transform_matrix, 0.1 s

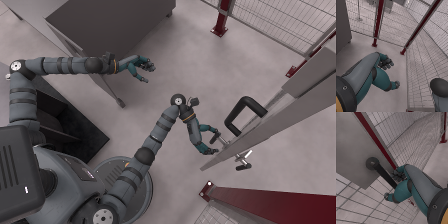R 511 -301 797, 38 -83 -41, -91 -41 -2, 52, tips 15 13 124, 21 80 126, 4 80 125, -12 81 122, -27 83 109. L 555 89 856, 20 -79 -57, -95 -31 9, 52, tips 15 -13 124, 21 -80 125, 4 -80 126, -12 -81 122, -28 -83 110. Camera 293 -284 1576, 23 26 -94, 64 -77 -5
right matrix: 0.152 -0.911 0.382 0.511 -0.383 -0.411 -0.827 -0.301 0.911 -0.020 -0.412 0.797; gripper: 0.052; thumb: 0.015 0.013 0.124; index: 0.021 0.080 0.126; middle: 0.004 0.080 0.125; ring: -0.012 0.081 0.122; little: -0.027 0.083 0.109
left matrix: 0.251 -0.947 0.202 0.555 -0.524 -0.309 -0.794 0.089 0.814 0.093 -0.573 0.856; gripper: 0.052; thumb: 0.015 -0.013 0.124; index: 0.021 -0.080 0.125; middle: 0.004 -0.080 0.126; ring: -0.012 -0.081 0.122; little: -0.028 -0.083 0.110

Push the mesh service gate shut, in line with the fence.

right matrix: 0.156 -0.911 0.381 0.512 -0.390 -0.411 -0.824 -0.301 0.908 -0.020 -0.419 0.796; ring: -0.012 0.082 0.122; little: -0.028 0.082 0.110
left matrix: 0.251 -0.947 0.203 0.555 -0.524 -0.309 -0.794 0.089 0.814 0.093 -0.574 0.857; ring: -0.012 -0.081 0.121; little: -0.027 -0.083 0.110
